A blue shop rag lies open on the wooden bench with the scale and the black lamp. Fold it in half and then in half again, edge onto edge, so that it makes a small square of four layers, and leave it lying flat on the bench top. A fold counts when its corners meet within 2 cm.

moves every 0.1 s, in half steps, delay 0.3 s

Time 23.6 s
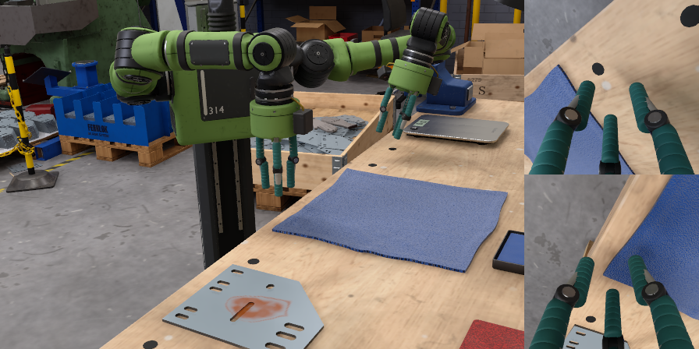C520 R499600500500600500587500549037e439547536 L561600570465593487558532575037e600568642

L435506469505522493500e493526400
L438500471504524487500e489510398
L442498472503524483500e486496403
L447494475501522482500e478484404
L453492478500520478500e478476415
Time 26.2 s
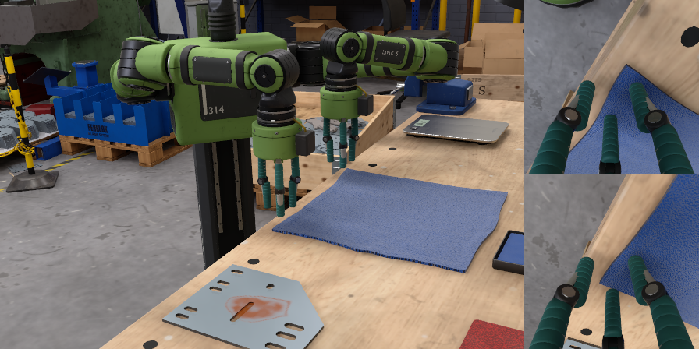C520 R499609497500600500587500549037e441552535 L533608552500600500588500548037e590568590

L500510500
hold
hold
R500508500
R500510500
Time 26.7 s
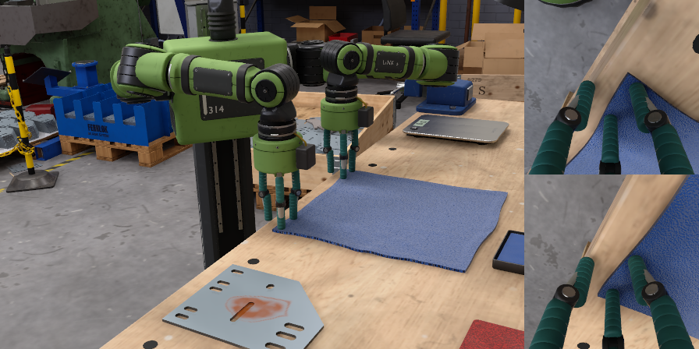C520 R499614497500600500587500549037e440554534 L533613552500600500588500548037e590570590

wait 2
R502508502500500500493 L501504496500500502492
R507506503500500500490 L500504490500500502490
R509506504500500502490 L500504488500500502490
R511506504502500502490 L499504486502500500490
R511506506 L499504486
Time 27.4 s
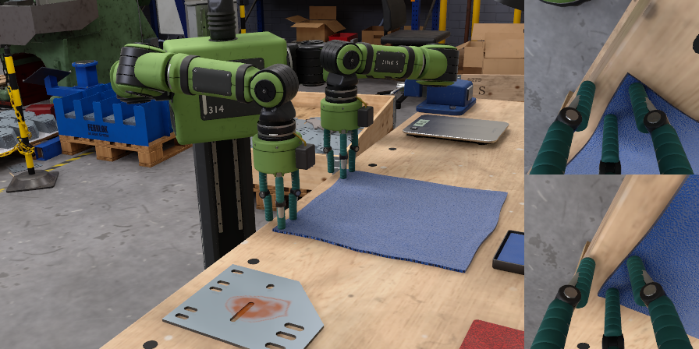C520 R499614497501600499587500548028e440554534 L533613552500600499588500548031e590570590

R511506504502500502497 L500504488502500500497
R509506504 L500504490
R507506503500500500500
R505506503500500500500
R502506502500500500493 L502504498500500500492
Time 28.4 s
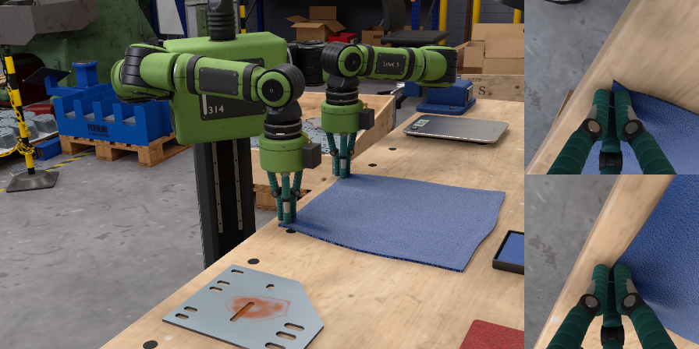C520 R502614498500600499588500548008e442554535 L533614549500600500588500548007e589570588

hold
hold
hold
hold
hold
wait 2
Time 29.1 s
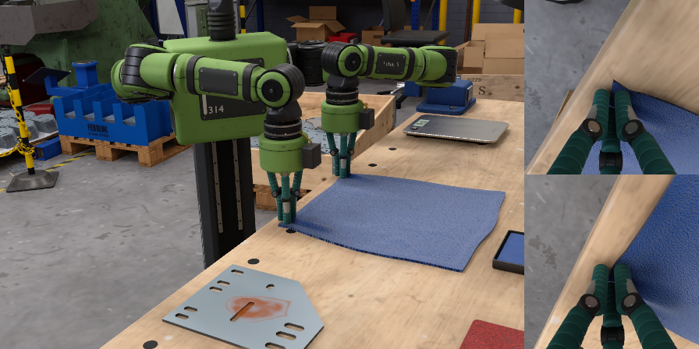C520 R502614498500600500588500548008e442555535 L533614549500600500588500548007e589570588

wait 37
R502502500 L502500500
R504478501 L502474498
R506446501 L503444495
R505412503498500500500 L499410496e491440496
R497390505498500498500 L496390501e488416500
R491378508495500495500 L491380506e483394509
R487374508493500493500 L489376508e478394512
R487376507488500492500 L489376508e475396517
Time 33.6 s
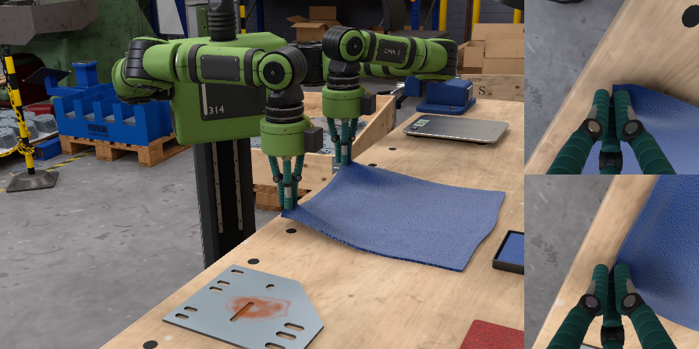C520 R503605498500600500588500548007e444552536 L533604548500600500588500548007e588567588

R489380508488500492500 L491378506e469400520
R491384508486500488500 L493384505e466404525
R493392505484500489500 L493392503e464412527
R494424503486500490500 L494426503e473440521
L496462501
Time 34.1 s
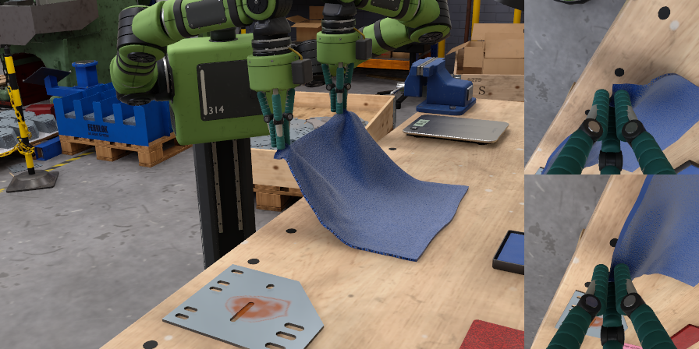C520 R500578500505600493588499548007e441539541 L531577550500600500588500548007e584544590

hold
hold
hold
hold
hold
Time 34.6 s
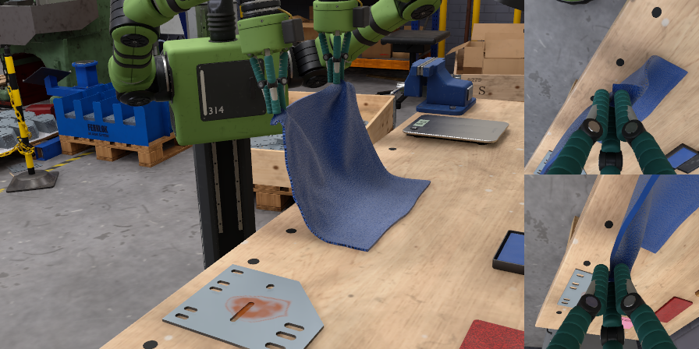C520 R499566500510598486588498548007e437532544 L530565550500600500588500548007e579533594

hold
hold
hold
hold
hold
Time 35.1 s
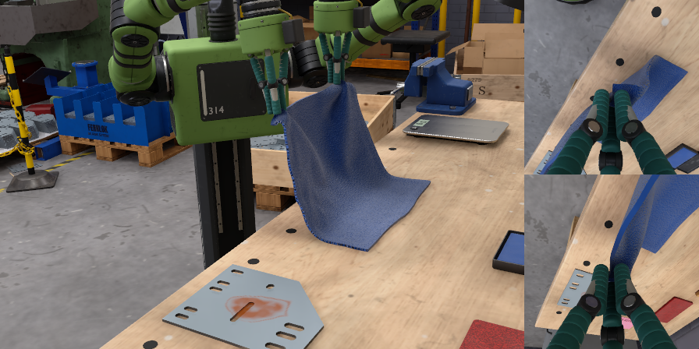C520 R499566500510598486588498548007e437532544 L530565550500600500588500548007e579533594

hold
R500506500 L502506500
R507538497507502505500 L507540495500502500500
R517576491509502506500 L518578488
R539598478505502503500e536542483 L538600475
R558596465495502493500e530542486 L562598460
R573582456483500485500 L574584451
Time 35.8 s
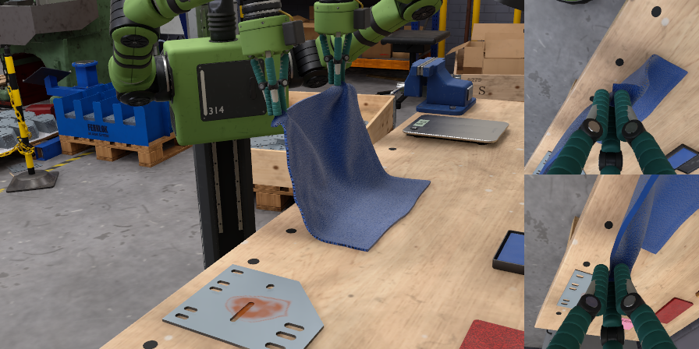C520 R499567500510599486588498548007e438533543 L531567550500600500588500548007e579533594

R577572453476500480500 L581572452
R573570456476500480500 L573568456
R564572462480500481500 L564570462e520536507
R549572470487498486500 L549574470e515530505
R537570479490498490500 L536572477
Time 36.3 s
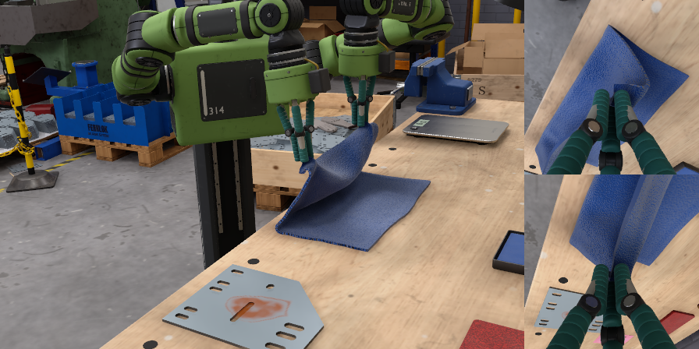C520 R511587493514597482588496547007e445542540 L542586542500600500588500547007e586545594

R524564485 L524566485
R517558491497500496529 L517558491500500500530
R509538494 L509538494
R504514497 L504520497
R500470500 L504516497
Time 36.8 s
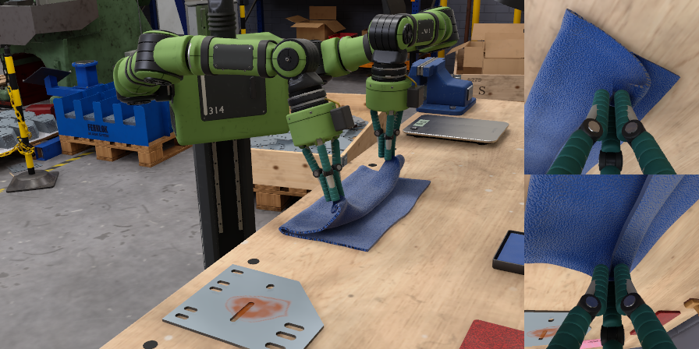C520 R522602487523593473587493548007e448550538 L553602536500600500588500548007e589552595

R499438504 L509522496
R504436520500500502500 L522522490
R509458537505500503500 L533514482
R512480551507500503500 L540504474
R510486555509500504500 L542500474
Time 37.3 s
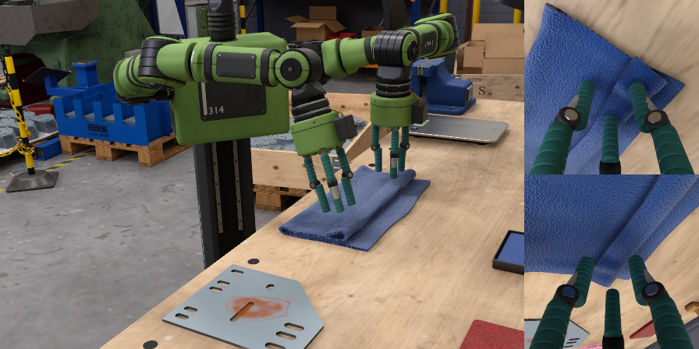C520 R523602486524593472587492548036e449551538 L555608534500600500588500547037e590555595

R510486555507500505500 L542498472
R511486557507500505500 L542500474
R513488557507500505500 L544500473
R512488555509500504500 L542500476
R509492537 L529500482
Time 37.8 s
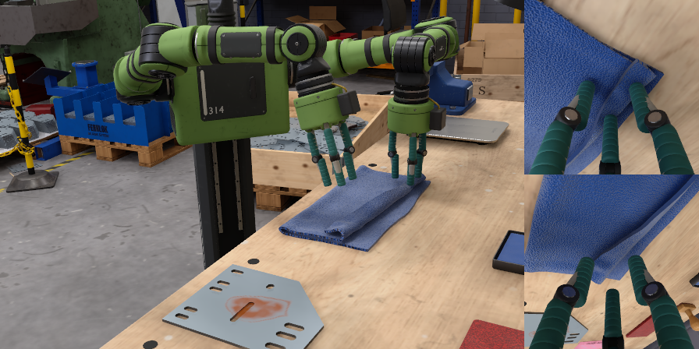C520 R524596496521595476588492548036e450546540 L563610530499600501588500547037e590557594

R504496520 L515500491
hold
hold
hold
R509500535504498501500 L504474497
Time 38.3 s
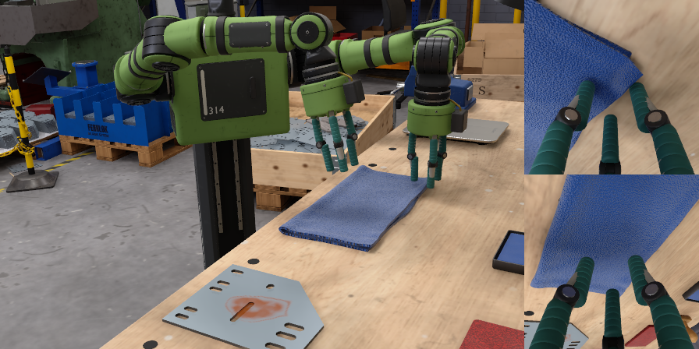C520 R527594506519596480588493547036e451544542 L570610525499600501588500547037e589557592

R515500570509498504500 L507448495500502500500e492474500
R521500600514498508500 L509432496498508500500
R519500602514500508500 L508438500500516500500
R516504585512500508500e520486519 L505456505500526500500
R514506564509500504500 L503470506500538500500
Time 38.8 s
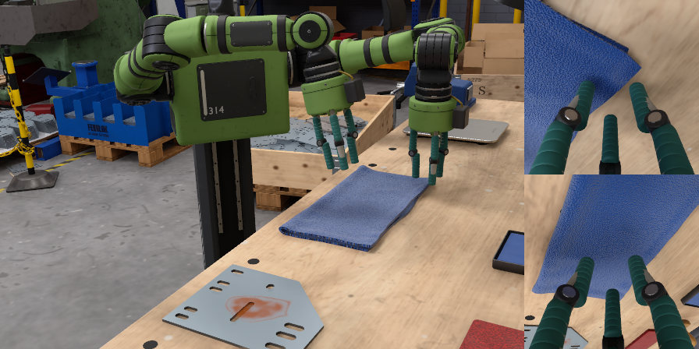C520 R528594510518597483587492548036e451543543 L571606525500600500588500547037e589556592

R510506545507500505500 L501482508500544500500
R509506539507500503500 L500486508500546500500
R509506535505500503500 L500490508500546500500
R507508535505500503500 L500494508500546500500
R507508539507500503500 L500498508500548500500
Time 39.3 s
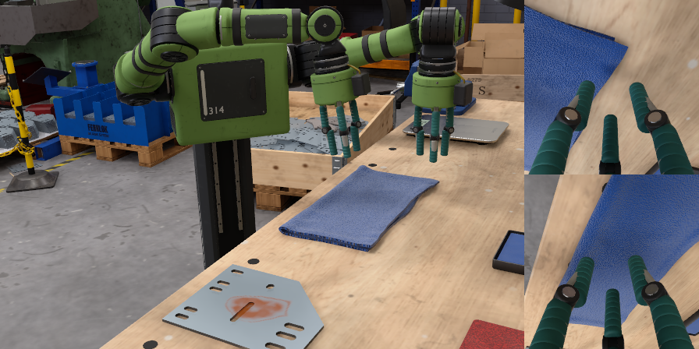C520 R531594527514599491588492547036e455540546 L572597525499600500596501528037e588552592

R508510545507500503500 L500502508500548500500e503498507
R511512549507500503500 L501504508500548500500
R511514549507500503503 L502508510500546500500
R511514549507498503500 L502512510500546500500
R510516551507498505500 L502516510500546500500
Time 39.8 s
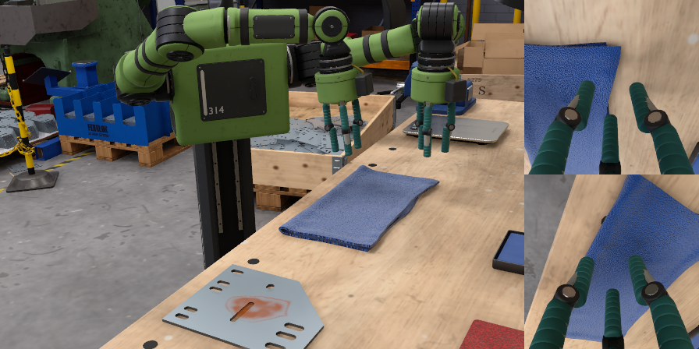C520 R533596537511599495588492547036e458540548 L572596527500600500599500489037e589553594

R510518551507498505500 L501520508500546500500
R509518549507500505500 L501522508500544500500
R508512533 L499518506500530500500
L498510502500516500500
R501502504
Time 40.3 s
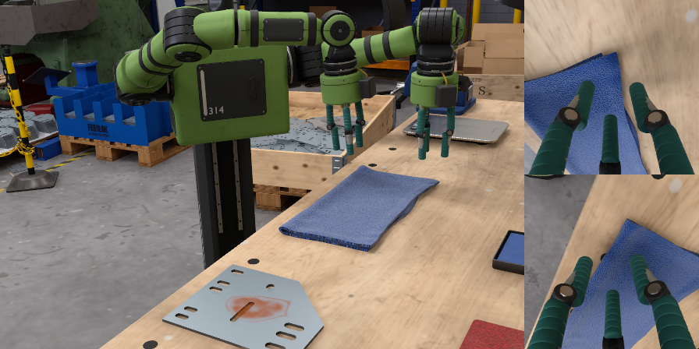C520 R535599547509600499588493547039e461541549 L572598529500600500591500459037e590554595

hold
hold
R480504461499500504512
R461510424498500511519
R446518394498500513500
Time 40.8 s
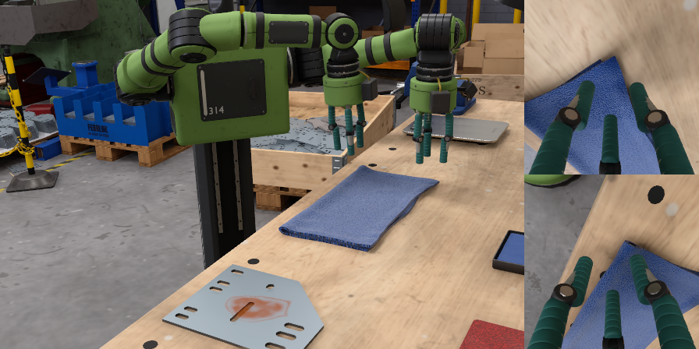C520 R536601551507600501588493547039e462542550 L572600530500600500585500447037e591556596

R446528396498500511500
R453538413
R463544432499500504500e478520478
R476546458
R488544478
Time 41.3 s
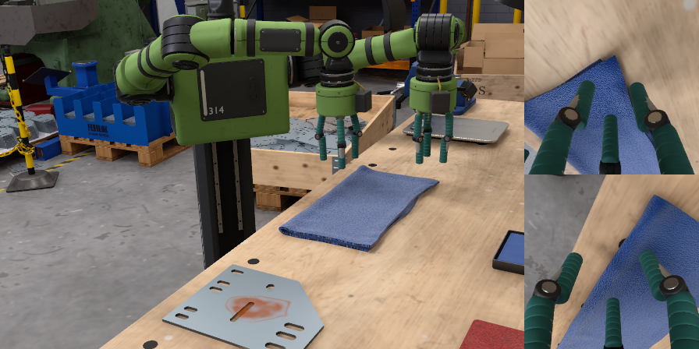C520 R529603536502600501588498547058e459545546 L572600530500600500585500447037e591556596

R495532493
hold
hold
hold
hold
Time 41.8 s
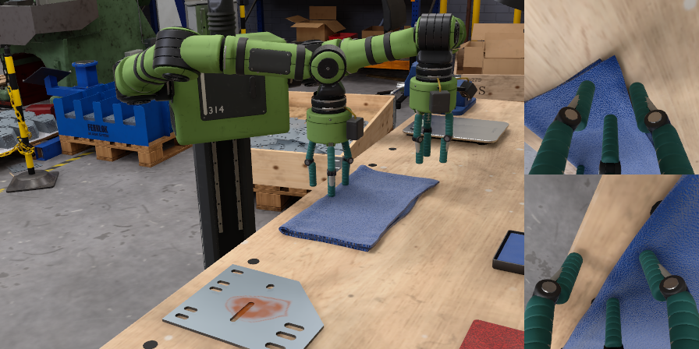C520 R524613527500600500588500547058e456549542 L572600530500600500585500447037e591555596

R494500503
R489500508
R486500511
R486500511
R489500506
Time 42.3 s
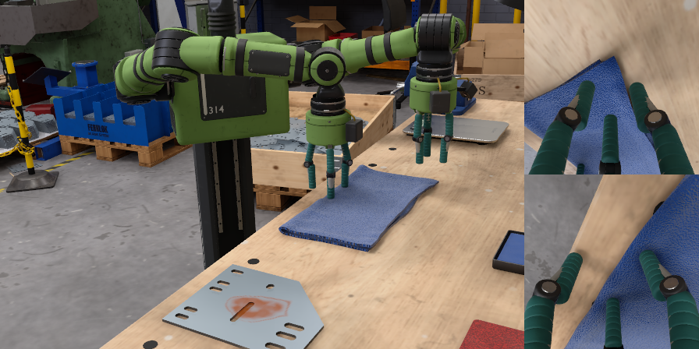C520 R523613527500600500588500547058e455549542 L572600530500600500585500447037e591555596

hold
hold
hold
L481502465500500500491
L463504432500500500483
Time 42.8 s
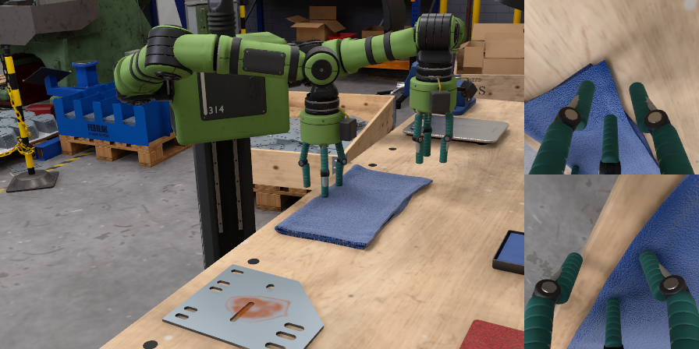C520 R521613529500600500588500547058e452548541 L572600530500600500585500447037e591555596

L447508402
L444514399
L448522408e429498416
L454530419
L461540434
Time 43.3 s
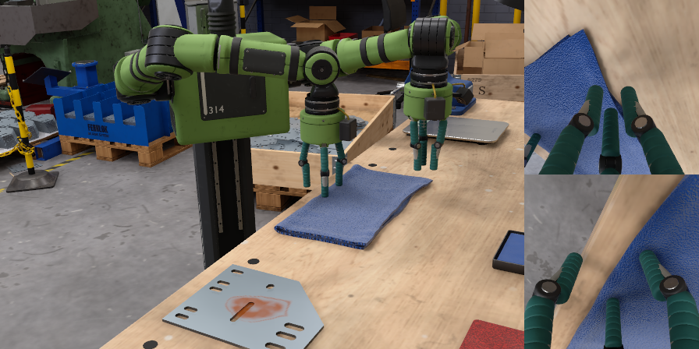C520 R521613529500600500588500547058e452548541 L566601519499600501585501447020e586555587

L468546449
L480538469
L493520485
hold
hold
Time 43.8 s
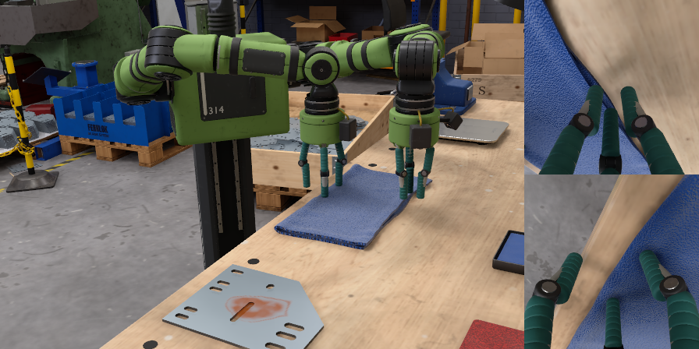C520 R521613529500600500588500547058e452548541 L556609503500600501585501447020e571558571

hold
L498508500
L498516500
L498522502
L500522502
R498502502 L500516500
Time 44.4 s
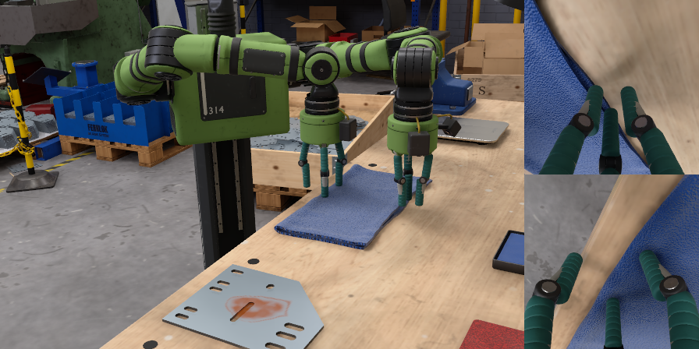C520 R521613529500600500588500547058e452548541 L556610502500600500585500447020e571558570

R494502503
R491500506
R489500506
R489502506
R491502506
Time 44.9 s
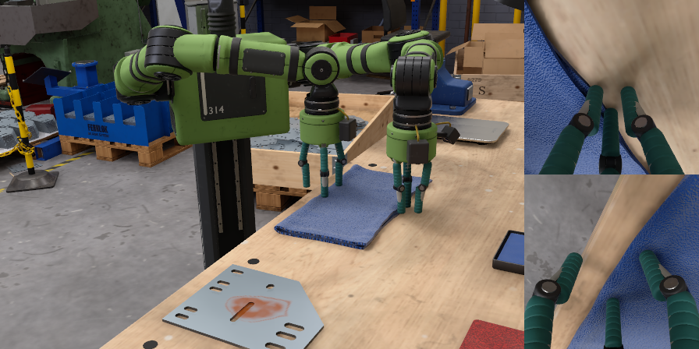C520 R521613529500600500588500547058e452548541 L556613502500600500585500447020e571560570

R494502503
hold
hold
hold
R498478500 L502476498
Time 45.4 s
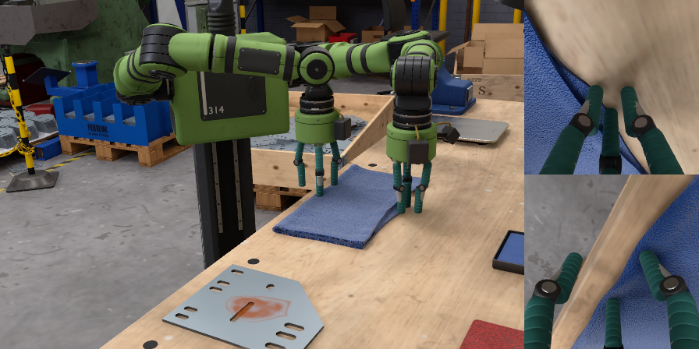C520 R518613531500600500588500547058e450547540 L556614502500600500585500447020e571560570

R500456502500500500495 L506450501500500500503
R514442518500502498500 L516434521
R527446538500502498492 L525440548500500500508
R539460558502502498500 L534456575500502500500e561474564
R549472566501500496495 L541470586500502500505
R549482568501502496500 L541482590500502500500
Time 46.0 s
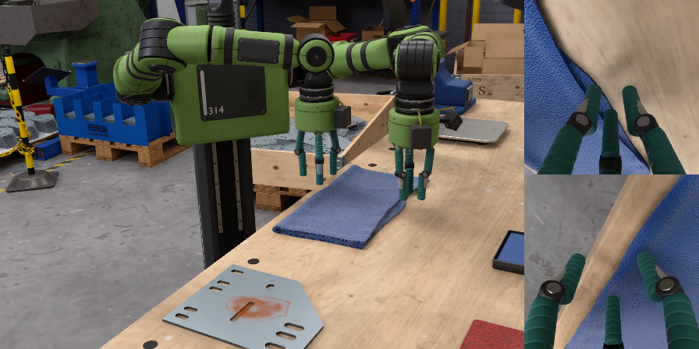C520 R519606532501600500588499547051e450544541 L557606504500600500585500447026e571557571

R547490568501502496495 L539490590500502500505
R547494566501502496500 L539496588
R544498561e536492530 L538498582
R530498543 L527500556
R514500522 L513500528
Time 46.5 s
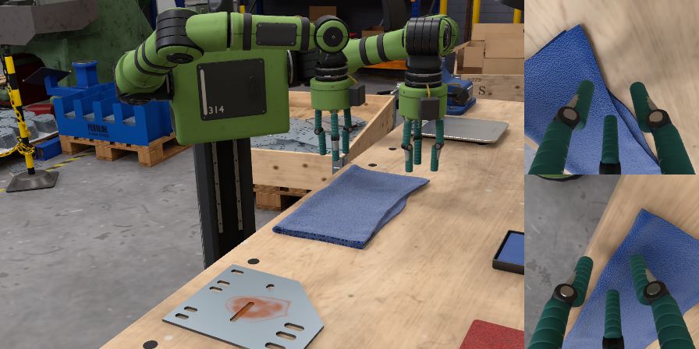C520 R529601546503600501589497545039e457541546 L566600522500600499584499446038e585554587

hold
R500500498502500498500 L498500498
hold
hold
L501518496502500500497
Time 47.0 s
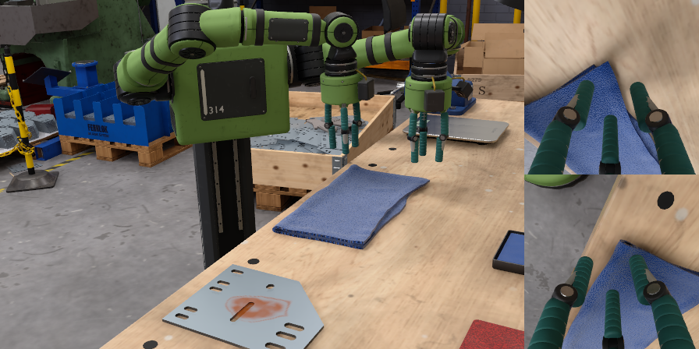C520 R534600553504600501589496545039e462540551 L570600531500600499584500446038e592556597

L500536488502498500494
L499550482
L501552482500496500500
L500544488
L501536496e502510502
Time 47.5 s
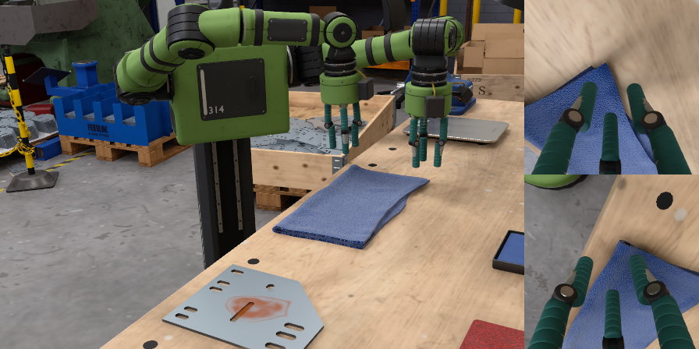C520 R534600553505600501589495545039e462540550 L570604530500600500584500446032e591557596

L500528500e503504504
L500526500500500500495
L496516499
L495510497500500500493
L493508495
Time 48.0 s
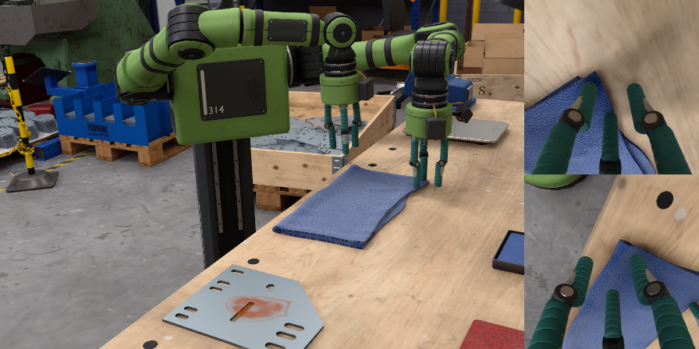C520 R534600553505600501589495545039e462540550 L570612528500600500585500447032e591560594

L493508493500500500494
L491506494
L491506494
hold
hold
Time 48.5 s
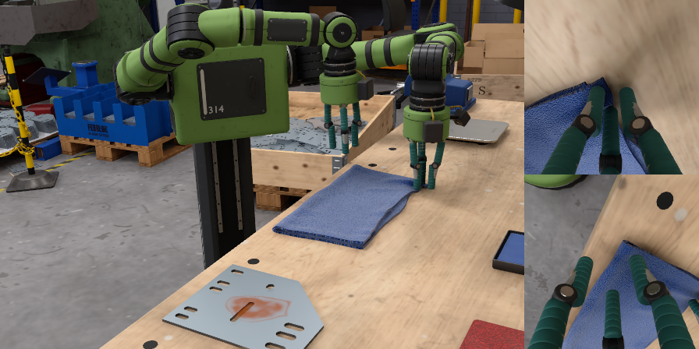C520 R534600553505600501589495545039e462540550 L569613527500600500585500447016e591560594

hold
L498506498500500500484
L498508498
hold
L502506500
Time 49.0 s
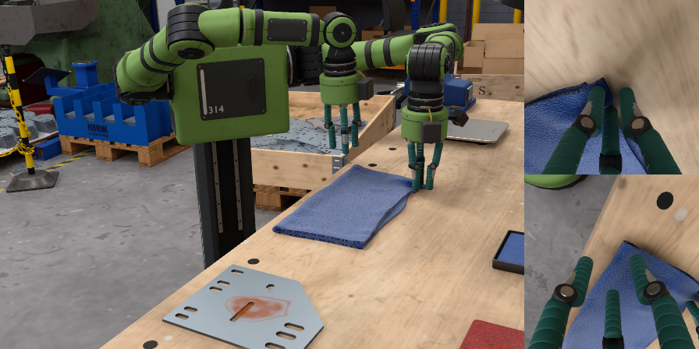C520 R534600553505600501589495545039e462540550 L568613527500600500585500447016e590560593

L500504500
L496494503
L491484506
L491482506
hold
hold
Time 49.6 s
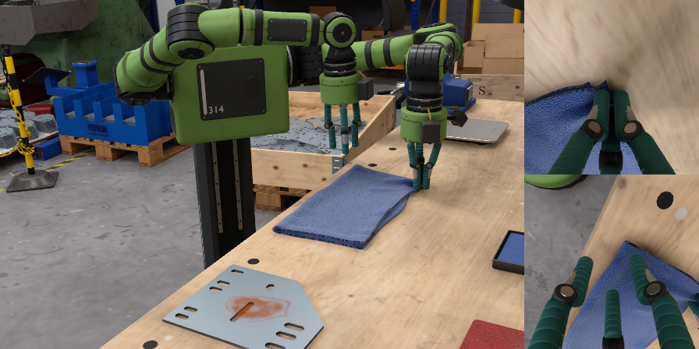C520 R534600553505600501589495545039e462540550 L567613527500600500585500447006e590560593

hold
L500500500
R500504498 L500498500
R498516490498498502500 L496484503
R498532480498496502500 L494472503
R500544480 L489482506
R501548484 L485502509
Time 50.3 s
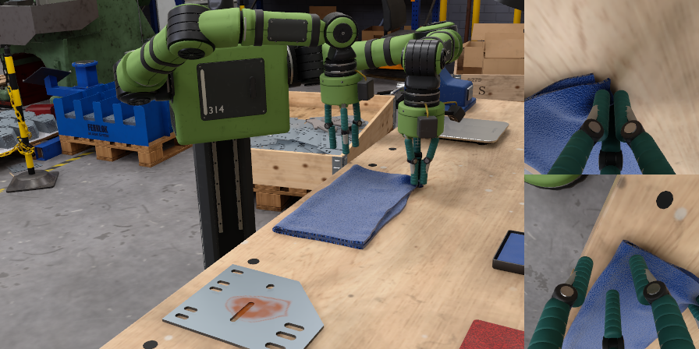C520 R534600553505600501589495545039e462540550 L566611528500600500585500447006e590559593

R502534491 L487514508
R501518496
hold
L500500500
hold
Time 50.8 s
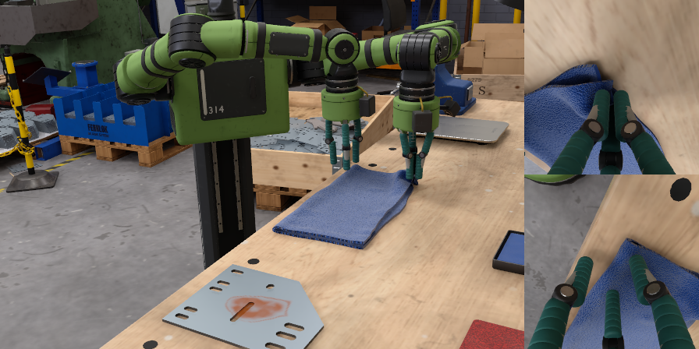C520 R534609549504600501588496547039e463545548 L564609529500600500585500447006e591558594

R500502500
R502506500 L500508500
R504512497 L500516500
R506518497500500498500 L500522500
R504518497 L500522500
R498514502500500500500 L500516500
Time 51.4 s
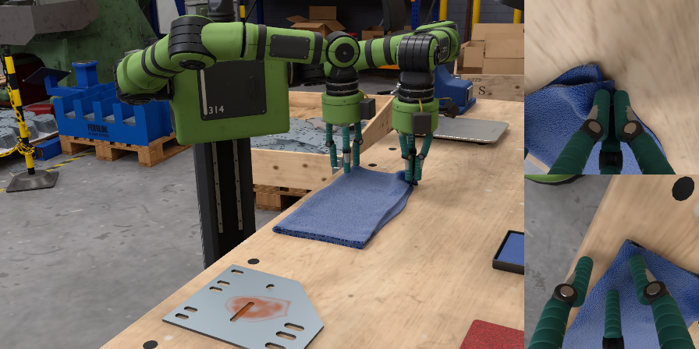C520 R534609549504600501588496547039e463545548 L564609529500600500585500447006e591558594

R491506506500500502500
R485502509499500504500
R483502509499500506500
R483502509499500506500
R485502509
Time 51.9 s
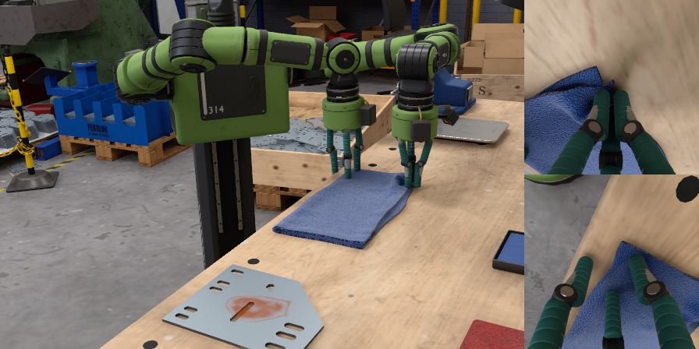C520 R534612549504600501588496547039e463546548 L564613529500600500585500447006e591560594

R489500508501500504500
hold
hold
hold
L509498502500500500517
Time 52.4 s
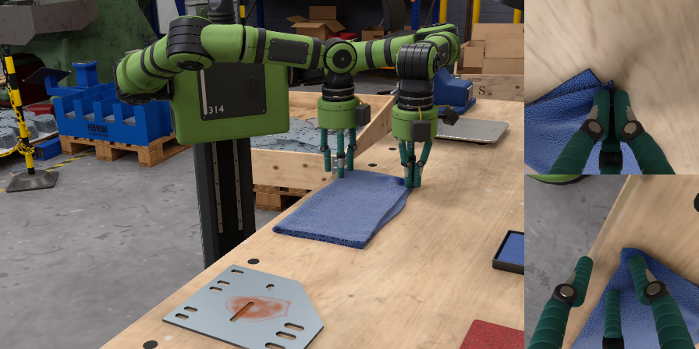C520 R531612551501600500588499547039e462545548 L564613529500600500585500447006e591560594

L516494507500500500533
L520494510
L521496512
hold
R500498498 L509496504
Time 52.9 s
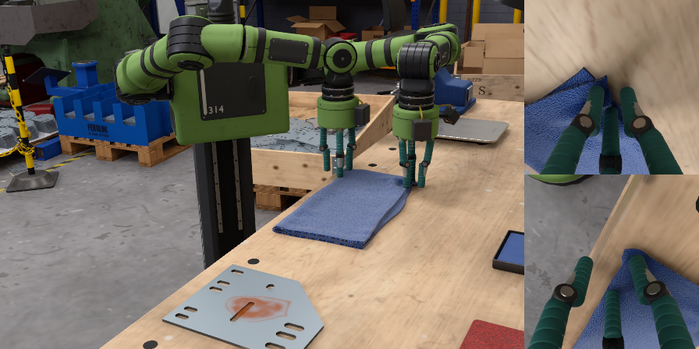C520 R531612551500600500588500547039e462545548 L565612529500600500585500447029e591560594

R500482500 L504480501e498488502
R502462502 L502462500e496480503
R510446508499498496500 L500448502500498500500e494474501
R515446515500496492500 L499446506500496500500
R513462514 L501462508
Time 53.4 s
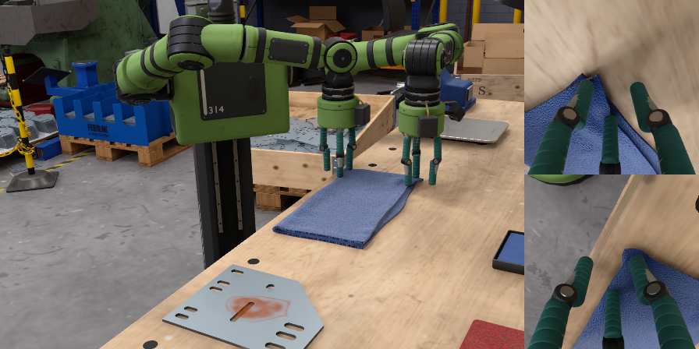C520 R531612551500600500588500547039e462545548 L568611531500600500585500447039e592560596

L501482504
hold
hold
R500500500500498500500
hold
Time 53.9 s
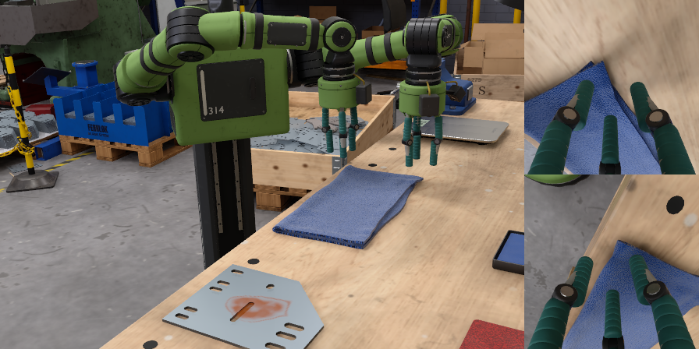C520 R533602553503600500587497548039e461541550 L568602532500600500586500449039e592556597

hold
R498526490500500502500 L491524498
R494548481499500506500 L485546495500498500500
R494556479 L485554495
R495544487 L491544498
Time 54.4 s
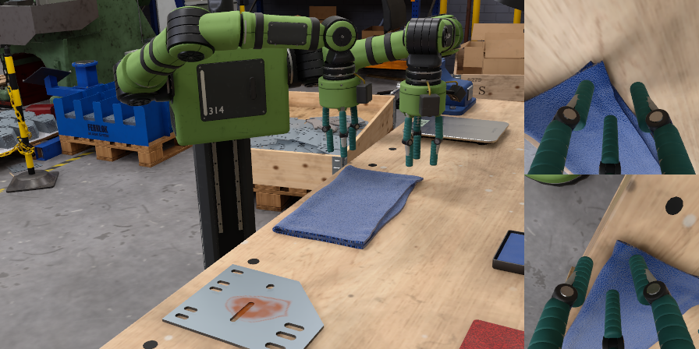C520 R533602553503600500587497549039e462541550 L568602532500600500586500449039e592556597

R499532496 L498532500
R498526500500500500493e502506498 L498526502500500500493
R500518498 L496518499
R500512492500500500490 L493510495500500500489
R500508488 L491506494
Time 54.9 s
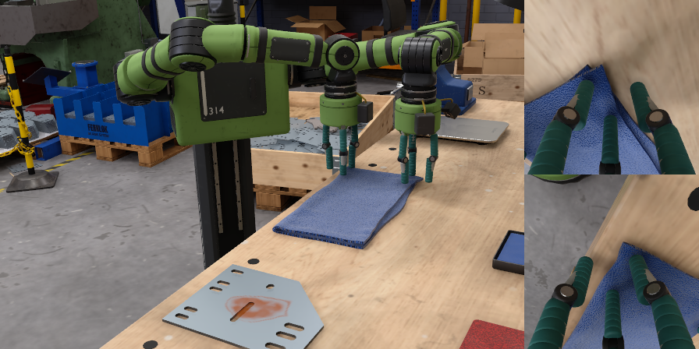C520 R532612550500600500587500549038e463546548 L565612531500600500586500450039e592560596

R500508488500500502490 L492506491500500500492
R499508486 L490506492
R499508486 L492506491500500500497
L493504493
R498508490
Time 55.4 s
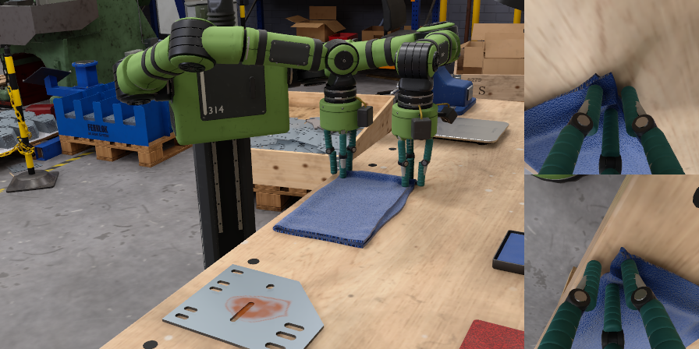C520 R532613549501600500587499549017e463546548 L564613531500600500586500450017e592560595

hold
R499508494498500502492 L499506496500500500493
R499508496498500502492 L500506498500500500493
R499508496498500502492 L502506498500500500495
R499510496500500502494 L502506498500500500495
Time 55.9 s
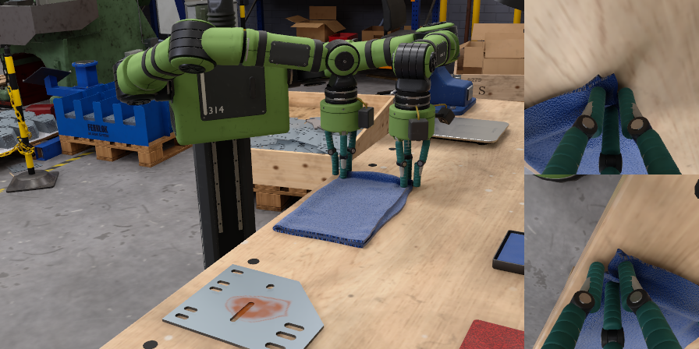C520 R532613548501600501587499549016e463547548 L563613530500600500586500450015e591560594

R497506496500500502495 L501502496
R494490491500500502495 L499488492
R491472483500500502495 L495470485
R490454479 L490452479
R488446480 L488446480
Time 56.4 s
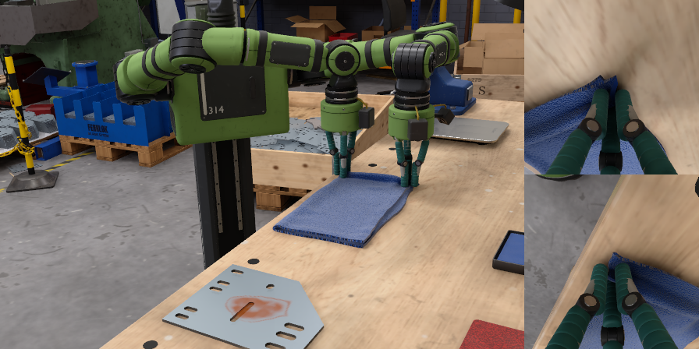C520 R532613548501600500587499549009e463547548 L562613530500600499586500450009e591560594

R492460487 L490460488
hold
R500496500
R502500500
hold
